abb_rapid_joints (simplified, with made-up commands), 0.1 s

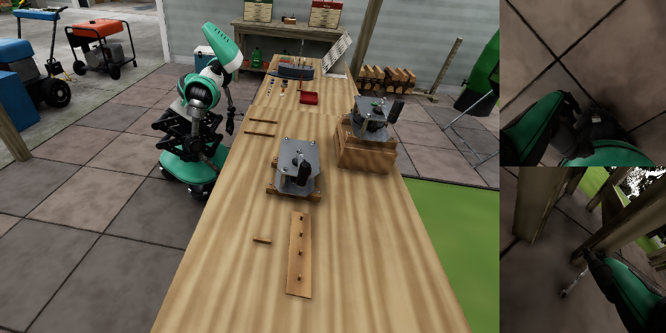R joints 20 19 -40 56 -59 -30 107, 368 -232 109, -2 -6 -100, 98 -21 0, 27, tips 55 104 74, 26 141 100, 3 152 104, -17 145 97, -40 123 85. L joints -21 68 -21 85 124 -27 40, 179 376 271, 0 -88 -47, 0 -47 88, 21, tips 17 -22 107, 17 -72 108, 6 -44 74, -10 -40 66, -22 -39 59. Torso joints 5. Base. Camera 644 -1504 1447, -11 78 -62, 98 18 5
T_ROB_R: MoveAbsJ [20.1,19.2,-40.5,55.9,-59.2,-29.5,107.0], v10, fine, tool0;
T_ROB_R: g_MoveTo 27.3;
T_ROB_R: Set_thumb [55.4,103.9,74.1];
T_ROB_R: Set_index [26.2,140.9,100.3];
T_ROB_R: Set_middle [3.1,151.5,103.9];
T_ROB_R: Set_ring [-17.3,145.1,97.2];
T_ROB_R: Set_little [-40.0,122.8,84.8];
T_ROB_L: MoveAbsJ [-20.6,67.8,-21.1,84.9,124.1,-27.2,39.5], v10, fine, tool0;
T_ROB_L: g_MoveTo 21.1;
T_ROB_L: Set_thumb [17.2,-21.9,106.9];
T_ROB_L: Set_index [16.7,-72.2,107.7];
T_ROB_L: Set_middle [6.5,-43.7,73.8];
T_ROB_L: Set_ring [-10.1,-39.8,65.8];
T_ROB_L: Set_little [-21.6,-39.4,59.4];
Set_torso [4.9];
Set_base [0.0,0.0,0.0];

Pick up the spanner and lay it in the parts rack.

T_ROB_R: MoveAbsJ [19.8,19.8,-40.5,56.7,-58.5,-29.3,106.1], v40, fine, tool0;
T_ROB_R: g_MoveTo 29.5;
T_ROB_R: Set_thumb [55.4,103.8,74.2];
T_ROB_R: Set_index [26.4,143.5,96.9];
T_ROB_R: Set_middle [6.1,156.5,98.9];
T_ROB_R: Set_ring [-17.2,145.2,97.1];
T_ROB_L: MoveAbsJ [-20.6,67.8,-21.1,84.8,124.1,-27.3,39.5], v10, fine, tool0;
T_ROB_L: g_MoveTo 20.7;
T_ROB_L: Set_index [16.3,-71.5,107.7];
T_ROB_L: Set_middle [6.5,-43.6,73.7];
T_ROB_L: Set_ring [-10.1,-39.6,66.2];
T_ROB_L: Set_little [-21.4,-39.4,58.6];
Set_base [0.1,0.0,0.0];
